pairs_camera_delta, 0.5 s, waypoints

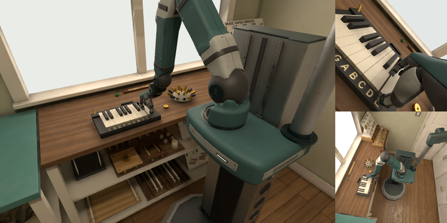R -103 -2 993, 0 85 53, -62 -41 66, 34, tips 16 13 124, 16 80 125, 6 45 63. Base. Camera 574, 0 -84 -54

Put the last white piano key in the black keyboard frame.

position x=+1 y=+1 z=+0 rotation rx=+0.1 ry=-0.1 rz=+0.0 grip=+9 thumb thumb_x=-1 thumb_y=-7 thumb_z=+0 index index_x=+0 index_y=+4 index_z=+0 middle middle_x=+0 middle_y=-2 middle_z=+9 | base forward=+0 left=+0 turn_left=+0.0
